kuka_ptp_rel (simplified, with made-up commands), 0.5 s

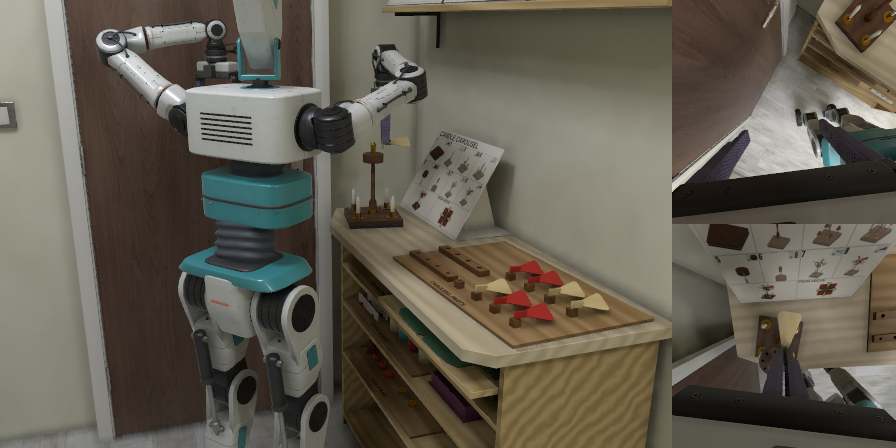R joints 106 12 -89 57 -79 101 97, 563 -87 1120, 0 0 -100, -77 -64 0, 5. L joints 17 124 16 124 137 -96 37, 262 326 1198, 0 0 -100, 0 -100 0, 128. Torso joints 409. Base. Camera -1308 -1155 1492, 79 53 -29, 56 -83 -1

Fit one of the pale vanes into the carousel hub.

R: PTP_REL {A1 -1.27, A2 -3.57, A3 -0.69, A4 -5.64, A5 -0.78, A6 -0.93, A7 -1.83}
R: GRIP(0.0)
